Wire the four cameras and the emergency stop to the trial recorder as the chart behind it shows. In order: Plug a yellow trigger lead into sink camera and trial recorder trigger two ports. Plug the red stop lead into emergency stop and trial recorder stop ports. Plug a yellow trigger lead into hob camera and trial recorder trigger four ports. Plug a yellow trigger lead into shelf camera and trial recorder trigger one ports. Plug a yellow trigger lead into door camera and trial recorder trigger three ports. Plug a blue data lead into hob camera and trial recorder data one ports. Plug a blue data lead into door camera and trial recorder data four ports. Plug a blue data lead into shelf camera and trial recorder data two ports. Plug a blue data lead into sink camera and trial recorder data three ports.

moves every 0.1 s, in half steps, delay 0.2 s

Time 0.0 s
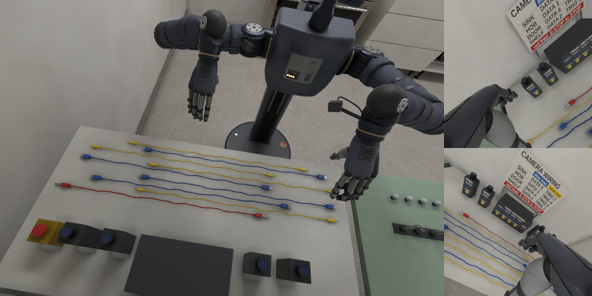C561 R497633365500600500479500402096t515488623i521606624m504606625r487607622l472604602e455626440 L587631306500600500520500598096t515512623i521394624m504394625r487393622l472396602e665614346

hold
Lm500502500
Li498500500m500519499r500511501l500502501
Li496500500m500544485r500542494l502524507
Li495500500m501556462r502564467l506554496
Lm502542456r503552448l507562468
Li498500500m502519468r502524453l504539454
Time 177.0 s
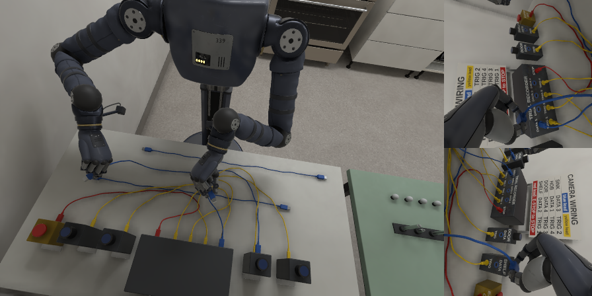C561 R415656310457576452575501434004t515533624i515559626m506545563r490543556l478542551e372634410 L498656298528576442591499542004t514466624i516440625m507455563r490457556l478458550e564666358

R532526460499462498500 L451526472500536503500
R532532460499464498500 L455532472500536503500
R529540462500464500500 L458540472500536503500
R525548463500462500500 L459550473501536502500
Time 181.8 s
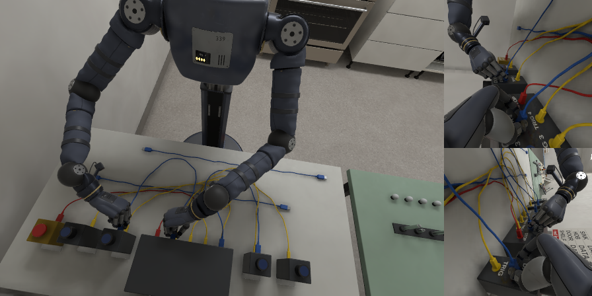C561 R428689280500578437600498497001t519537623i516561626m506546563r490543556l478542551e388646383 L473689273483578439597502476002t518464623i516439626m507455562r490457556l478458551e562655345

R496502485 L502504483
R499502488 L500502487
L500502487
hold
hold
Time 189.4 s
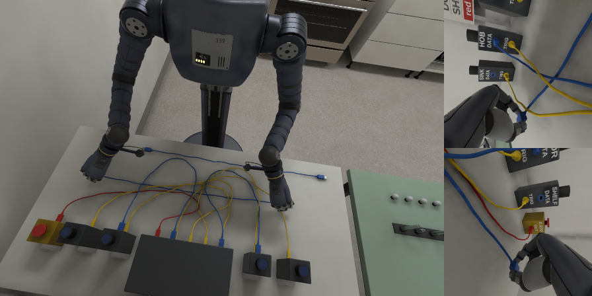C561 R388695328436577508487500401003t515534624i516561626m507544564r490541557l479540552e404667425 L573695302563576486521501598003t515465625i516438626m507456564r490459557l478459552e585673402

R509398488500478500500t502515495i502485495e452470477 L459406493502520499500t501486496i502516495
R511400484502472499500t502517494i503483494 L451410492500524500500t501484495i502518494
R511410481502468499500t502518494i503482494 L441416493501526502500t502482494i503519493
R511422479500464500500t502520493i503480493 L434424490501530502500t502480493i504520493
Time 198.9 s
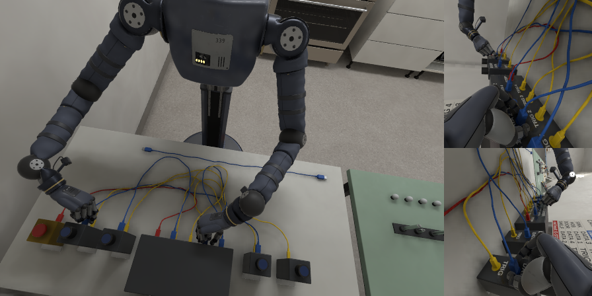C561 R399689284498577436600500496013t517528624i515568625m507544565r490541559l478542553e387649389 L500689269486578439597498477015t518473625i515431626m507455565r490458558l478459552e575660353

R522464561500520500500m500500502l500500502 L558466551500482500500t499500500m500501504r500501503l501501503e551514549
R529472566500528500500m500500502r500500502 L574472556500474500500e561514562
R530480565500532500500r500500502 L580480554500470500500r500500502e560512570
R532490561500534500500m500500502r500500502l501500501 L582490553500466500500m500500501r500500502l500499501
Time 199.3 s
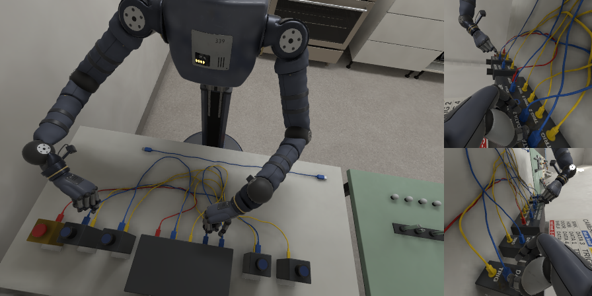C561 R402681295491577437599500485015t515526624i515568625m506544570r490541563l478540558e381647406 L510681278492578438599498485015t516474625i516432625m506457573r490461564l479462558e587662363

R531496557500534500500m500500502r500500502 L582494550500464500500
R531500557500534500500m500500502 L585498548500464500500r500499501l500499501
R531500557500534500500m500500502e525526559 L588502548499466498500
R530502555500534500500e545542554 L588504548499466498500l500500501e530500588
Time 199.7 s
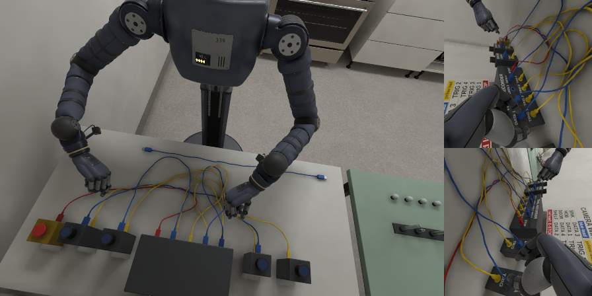C561 R408679308475577441592500461014t515526624i515568625m506543573r490541565l479540559e379646422 L528679290508578437599499511014t515474625i516432625m507457574r490461566l479461559e598663380

R529506554500534500500 L587506547500464500500
R526508550500536500500 L586510545500464500500
R526510550500536500500 L584510543499464498500
R526512550501536502500 L586512542500464497500
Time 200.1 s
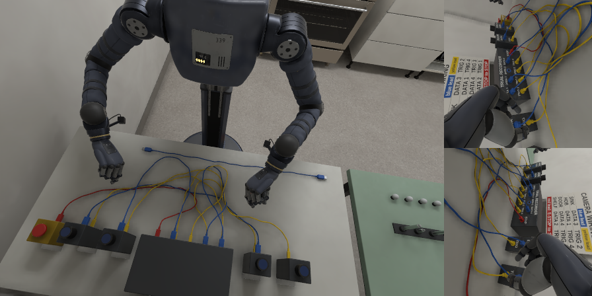C561 R414680321461577449579500439014t515526624i515568625m506543574r490541565l479540559e391656433 L548679301523577441593499536014t515474625i516432625m507457574r491460566l479461560e604662400

R528514549501534502500 L586514542502464499500e489498587
R528514549501534502500 L587516541500464500500e481498586
R527514548501536502500 L587518541499462498500
R527516548500536500500 L585520541499462498500
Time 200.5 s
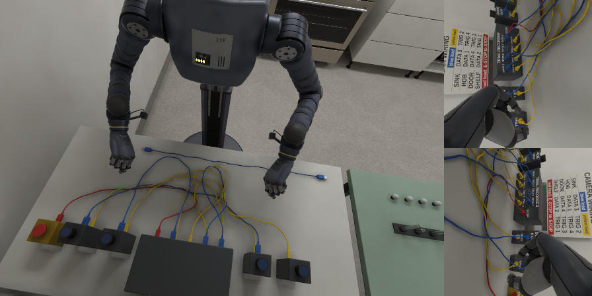C561 R418682331450577460563500422014t515526624i515568625m506543574r490541565l479540559e405664441 L565681309537577448582499557014t515474625i516432625m507457574r491460566l479461560e604661414

R526518546500534500500 L585522541499464498500
R526520546501534502500e581504536 L585522538502464499500
R526522546501534502500e553496530 L584524536502464499500
R523524543501534502500e534494524 L582526537499464498500
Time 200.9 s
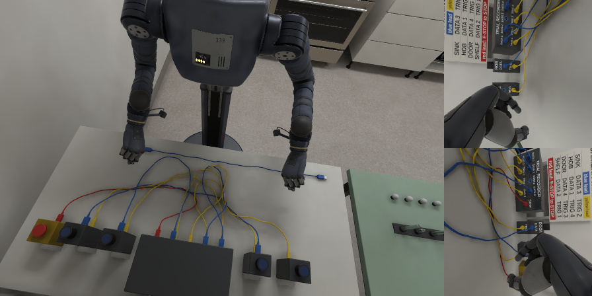C561 R424686343441577476537500407014t515526624i515568625m506543574r490541565l479540559e431669452 L586686320551577461561500579014t515474625i516432625m507457574r491460566l479461560e597659433

R522528541501536502500e526494518 L579528537499464498500
R522530541501536502500e519494511 L578530536500464500500
R523532540500534500500e512498506 L577534534502466499500
R520536535500532500500e511502501 L570538529500468497500
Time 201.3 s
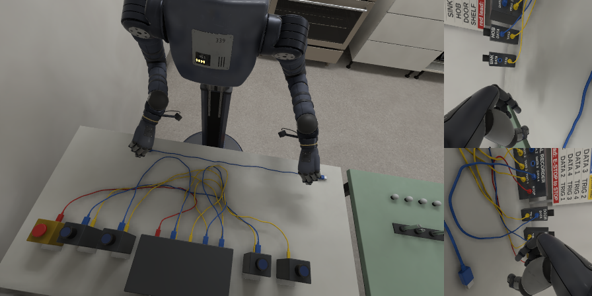C561 R429692354436577493511500401014t515526624i515568625m506543574r490541565l479540559e437668456 L605691329559577476538500593014t515474625i516432625m507457574r491460566l479461560e589660441

R515538529501528502500e508504497 L558540523499470498500e467516500
R510538520501518502500e489502493 L538538516500480500500e483506501
R507534512e471500492 L522532508e493502501
R502522506e476500496 L509518505
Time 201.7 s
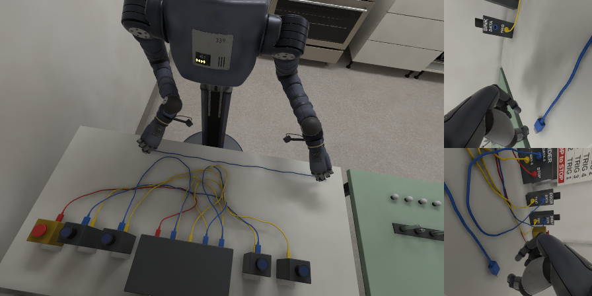C561 R433699361436576507489500401014t515526624i515568625m506543574r490541565l479540559e437668456 L619700335563577490515500599014t515474625i516432625m507457574r491460566l479461560e583662442

hold
L500500500
hold
hold
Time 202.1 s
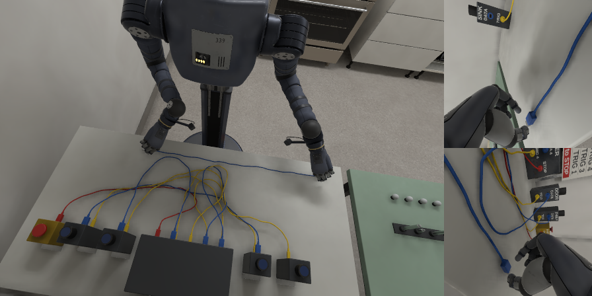C561 R434703363436576508487500401014t515526624i515568625m506543574r490541565l479540559e434668456 L621703336564577491514500599014t515474625i516432625m507457574r491460566l479461560e582662442

L500500500
R498506501t500503499i500497499 L500506500
R498518501500502500500t501508498i501492498m500500498r500500499l500500499 L500520500500498500500e497502500
R498528501t500503500i500497500m500501500r500499500l500499500 L500528500e502500499
R497528500t500506499i501494499m500500499r500500499l500500499 L500528500e507498499
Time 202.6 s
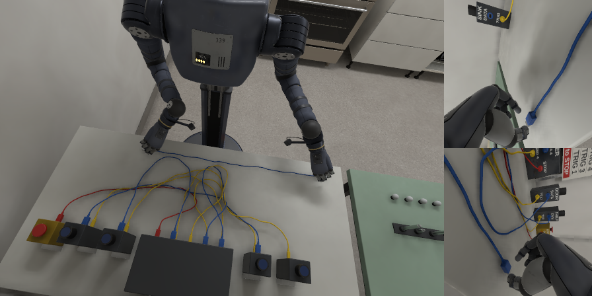C561 R434704363436576509487501401012t515527624i515567625m506543574r490541565l479540559e434668456 L621704336564577491514500599014t515474625i516432625m507457574r491460566l479461560e582662442

R498520501t501510497i502490497m500500497r500500497l500500497 L500520500e506498501
R500510500t500496501i500503501m500500501r500500501l500500501 L500508500e503498500
Ri499505501
Rt500492502i499506502r500500502l500500502
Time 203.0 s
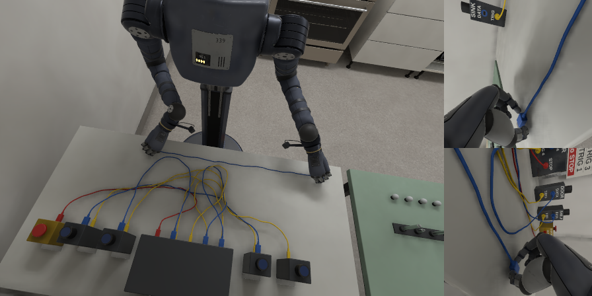C561 R433709363436576509486500401004t515533623i516562624m506543571r490540563l479539557e434668456 L621709336564576491513500599014t515474625i515433625m507457574r491460566l479461560e583662442

Rt500494501i499507501r500500501 Li500501500
Rt501499501i499504501 Lt501498500i500502500
Rt501506500i500498501 Lt501494500i500505500
Ri500498501
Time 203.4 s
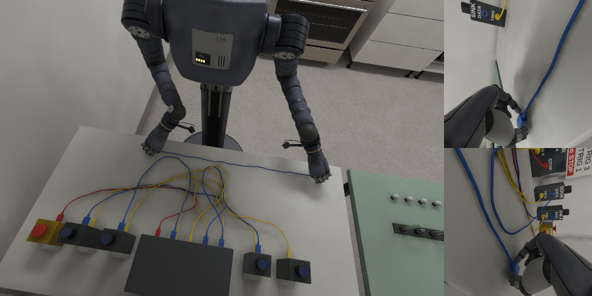C561 R434709363436576509486500401011t514527624i515563625m506543574r490540566l478539559e434668456 L621709336564576491513500599014t514474625i515432625m507457574r491460566l479461560e583662442

Rt501507500i500497501 L500504500t501494500i501506500
Rt501506500i501494500 Lt501494500i501506500
Rt501501500i501497500 Lt501494500i501507500
Rt501507498i501493498m500500499r500500499 Lt501494499i501508499
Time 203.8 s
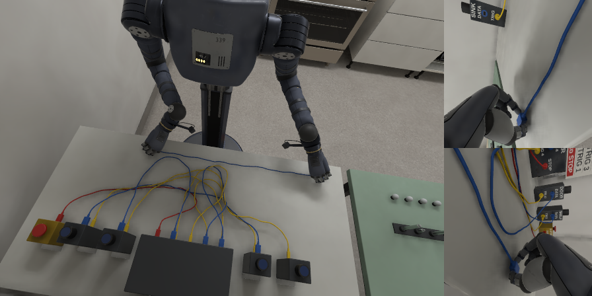C561 R434709363436576508487500401005t514532625i515562626m506543574r490540566l478539559e434668456 L621709336564576491513500599007t514468625i515435626m507457574r491460566l479461560e583662442

Rt502513495i502487495m500500497r500500497l501500497 Lt501497499i501506499
Rt502517494i503484494 Lt501491497i502512496m500500498r500500498l500500498
Rt502515495m500500497r500500497 Lt502485495i503517494m500500497r500500497l501500497
Rt502515495i503483494m500500497r500500497l501500498 Lt502483494i503519493m500500497
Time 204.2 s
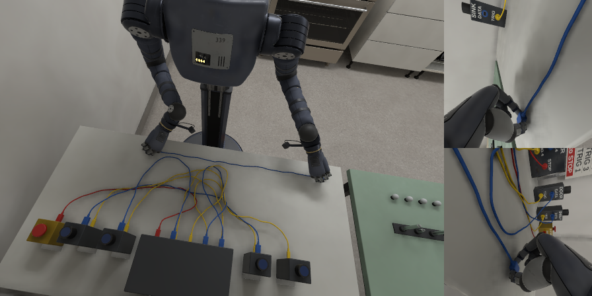C561 R434709362436576508487499401003t515534624i515561626m506544572r490540564l479539558e434668455 L621709336564576491513500599004t515466625i515437627m507457574r491460566l479461560e583662442

Rm500500497r500500497l500500498 Lm500500497r500500497l501499497
Rm500500497r500500497l500500498 Lm500500497r500500497
Rm500500497r500500497l500500498 Lm500500497l500500498
Lm500500497r499500497l500500498
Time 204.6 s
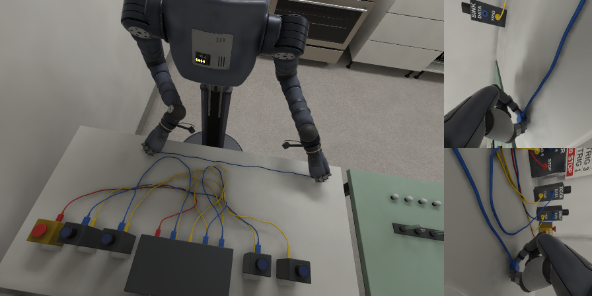C561 R434709362436576508487499401003t515535624i515561626m507544569r490540561l479539555e434668455 L621709336564576491513500599002t515465624i515438626m507457571r491460562l479460556e583662442

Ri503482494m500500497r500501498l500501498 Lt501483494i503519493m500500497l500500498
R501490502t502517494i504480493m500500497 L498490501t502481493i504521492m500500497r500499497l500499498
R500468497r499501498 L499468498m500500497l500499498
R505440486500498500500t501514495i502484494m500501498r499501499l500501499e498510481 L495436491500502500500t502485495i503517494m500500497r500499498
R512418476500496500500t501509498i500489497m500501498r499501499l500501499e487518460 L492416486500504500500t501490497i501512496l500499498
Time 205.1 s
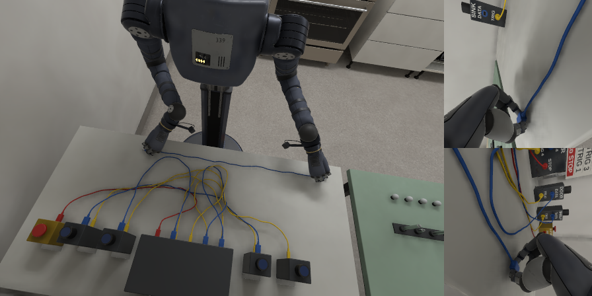C561 R434708363436576509487500401003t515534624i516561626m507544565r491540558l479540552e434668456 L621708336564577492513500599002t515465624i515439626m507456567r490460559l479460553e583662442

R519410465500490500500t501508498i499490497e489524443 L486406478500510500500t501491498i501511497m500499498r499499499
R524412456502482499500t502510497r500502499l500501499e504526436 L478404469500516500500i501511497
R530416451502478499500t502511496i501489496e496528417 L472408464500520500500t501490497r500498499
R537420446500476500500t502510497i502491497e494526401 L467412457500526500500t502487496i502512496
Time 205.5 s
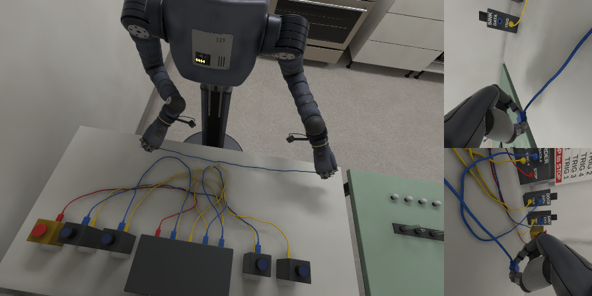C561 R436692358436576506491500400004t514533625i516560626m507545562r490541557l478541551e433671448 L619691333563576489517500599003t515466625i516439626m507456564r490459557l478459551e591659441

R539426439500474500500t502511497i502489496e510520399 L462420451502530499500t502489497i502511497
R544432436500470500500t501509498i501491497e525514402 L458426446502532499500i501510497
R548440432500468500500 L457436445501534502500t501490497
R550446431500466500500t501511497i501490497 L457446445500536503500
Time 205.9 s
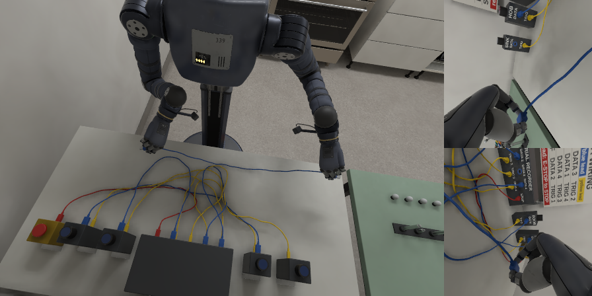C561 R444674345436577494509500400004t515533624i516560626m507545562r490543556l478542551e434677428 L612672323561576477536500593004t515466625i516439626m507455563r490457556l478459551e606653432

R550454431500464500500t502513496i502488496 L457456445498536501500t501488496i502512496
R548464432500464500500t502515495i502486495 L458466446500536500500t501486495i502514495
R545472434499464498500t502517495i503484495 L460474448500536500500t502484495i503515495
R544478436499462498500t502518494i503482494e491486436 L462482448498538501500t502482494i503517494
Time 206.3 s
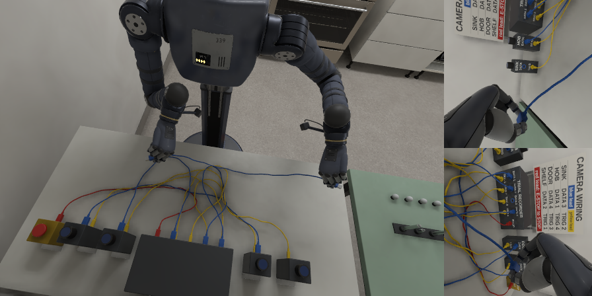C561 R457661328440576476537501407004t515533624i516560625m507545562r490543556l478542551e441677403 L601659309551576461561500579004t515466625i515439626m507455563r490457556l478459551e622643414

R542484440499462498500t502519493i503481493e463480433 L464488450500538503500t502481493i503519493
R539490442499464498500e442472431 L465494451501536502500t503480493i503520493
R537500443500464497500e434468437 L465500451500536500500
R535506445500464497500e434464445 L466506453498538501500
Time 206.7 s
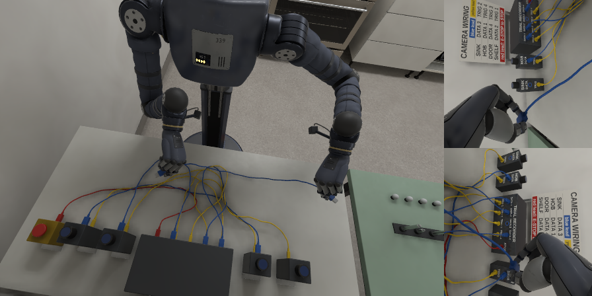C561 R466657315447576462559501419003t515534624i515560626m507545562r490543556l478542551e438674392 L593655299540577450579499561003t515465624i516439626m507455563r490457556l478459551e628636405

R534510449500464497500e448468459 L468512456498538501500
R530516451500464497500 L472518458498536501500e508466451
R530524454499462498500 L475526458498536501500e495494451
R527530454499462498500 L478530459500536503500e482524451
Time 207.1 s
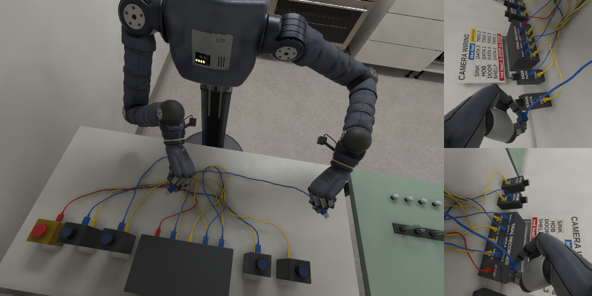C561 R474657303459576450578501438003t515534624i515560626m507545562r490543556l478542551e426667379 L585656288525577441593499537002t515465624i517440626m507455563r490457556l478459551e633625393

R523536454502464499500 L478538459500536503500
R521544456502464499500 L477546460500538500500
R520558457500464497500 L477556460500538500500i502518493
R517572459499464498500 L479568460500536500500t503483494i502516494
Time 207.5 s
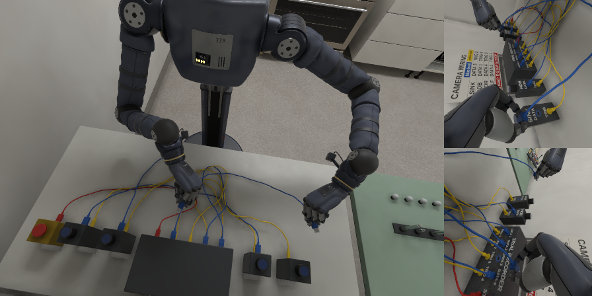C561 R482664291477577440594501465003t515534624i515560626m507545562r490543556l478542551e421662374 L579664278505577436600500508002t515465624i517440626m507455563r490457556l478459551e627631380

R512582463499474498500 L480578465500524500500t503485495i502514495
R506586465 L484582467t502487496i502512496
R502574473 L490570475499502498500t501489496i501511496
R498556481 L495550481t501489497
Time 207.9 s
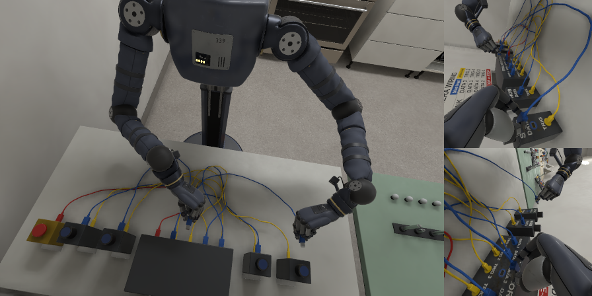C561 R486679282491576436599501486003t515534624i515560626m507545562r490543556l478542551e420661373 L574680269491577437599500486003t516465625i516440626m507455563r490457556l478459551e616643370

R498534491t502517494 L499526488
Rt502512496i502487495 L499510498t501490497i501509497
Rt501508498i501491497
hold
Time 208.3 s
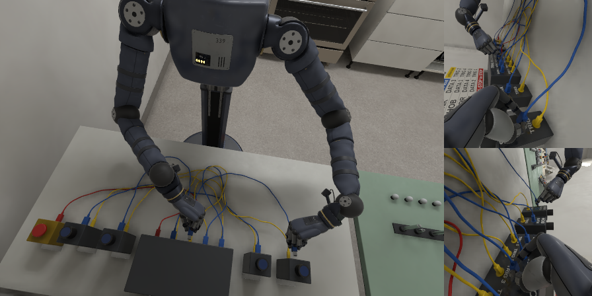C561 R487689278491576436599500486003t515534624i515560626m507545562r490543556l478542551e421662373 L573689265491577436599500486004t515466625i515440626m507455563r490457556l478459551e612646367

hold
Lt502490497
hold
R500500500 L500500500
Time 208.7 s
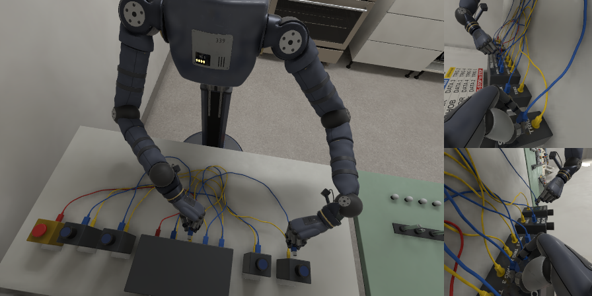C561 R487689278491576436599500486004t515533625i515560625m507545562r490543556l478542551e421662373 L573689266491577436599500486004t515466625i515439626m507455563r490457556l478459551e612646367

hold
hold
hold
hold
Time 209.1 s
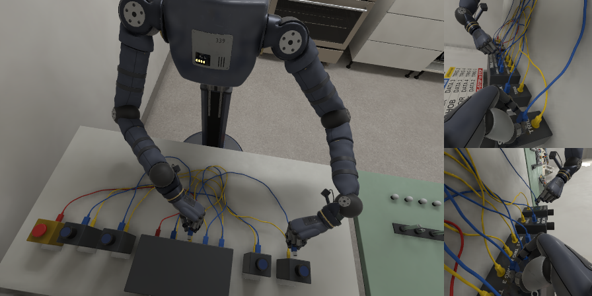C561 R487690278491576436599500486004t515533625i515560625m507545562r490543556l478542551e421662373 L573689266491577436599500486004t516466625i515439626m507455563r490457556l478459551e612646367

hold
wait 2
R499498496502500499500 L497500492506500501500t500489497i502510497
R498496491t502511497i502490497 L493500485513500500500
R497498490502500499500 L493500485i502511497
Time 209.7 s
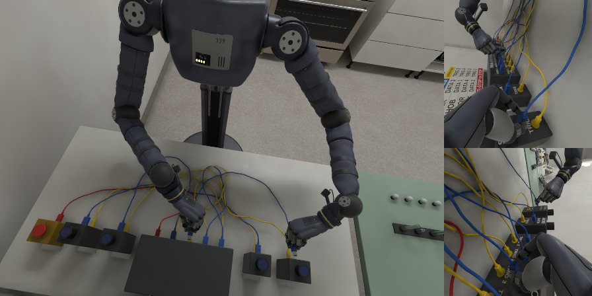C561 R487690278491577436599500486004t515533625i515560625m507545562r490543556l478542551e421662373 L573689265491577437599500486004t516466625i515439626m507455563r490457556l478459551e611646366

R497500492 L495500491
R498498494 L498500494
R501498494 L499498493
R499500493 L503496490
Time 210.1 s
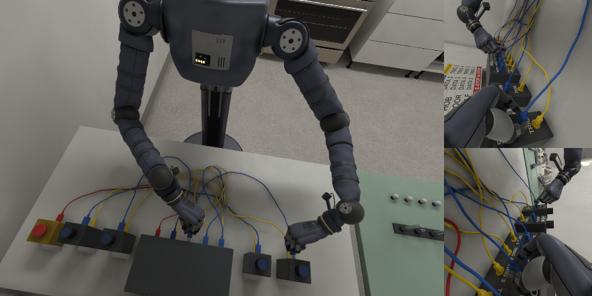C561 R486689276492577437599500486004t515533625i516560626m507545562r490543556l478542551e421661372 L572690263491580441599501486004t515466625i516439626m507455563r490457556l478459551e609645363

R498500491 L504494489
R499500493 Lt501487496
R499500496t500512497i501489497 Lt502485495i502514496
Rt500514496i501487496 Lt502483494i502516495
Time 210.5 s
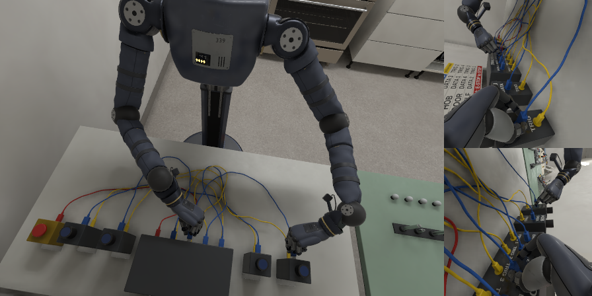C561 R486689275492577437599499486004t516533625i516560626m507545562r490543556l478542551e422660370 L572689262491580441599501486004t515466625i516439626m507455563r490457556l478459551e608645361

Rt501515495i502485495 L501500494t502481493i502518493
Rt501517494i503482493 Lt502480492i503521492
Rt502524491i505476490m500500501 L502500496t503473489i505528488
Rt503535483i507465481l501499501 Lt505463481i508537480l500500501
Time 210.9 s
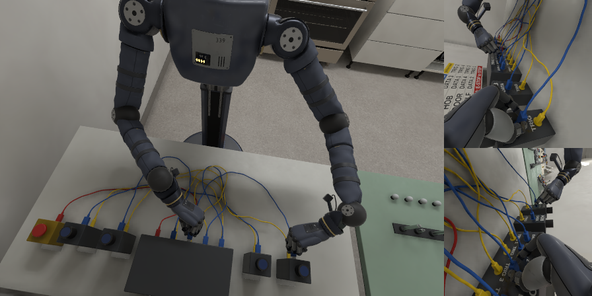C561 R486689275492577437599499486003t516534624i515561626m507545562r490543556l478542551e422660370 L572689261491580441599501486003t516465624i515439626m507455563r490457556l478459551e608645361

Rt504537481i508463479 Lt504462480i507538479
R498500494t504538481 L504500495
Rt504537481 L502500493
R498500494l500501499
